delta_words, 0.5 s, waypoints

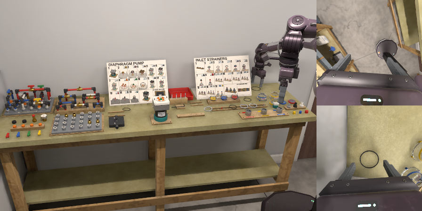R 767 1018 2194, 0 100 -1, 41 -1 -91, 84. L 501 567 1127, 0 100 0, 36 0 93, 110. Base. Camera 1064, 0 49 87, 100 0 0

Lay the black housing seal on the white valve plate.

R left 1 down 33 near 1 tipaway 0 L left 1 tipaway 0 B500500500
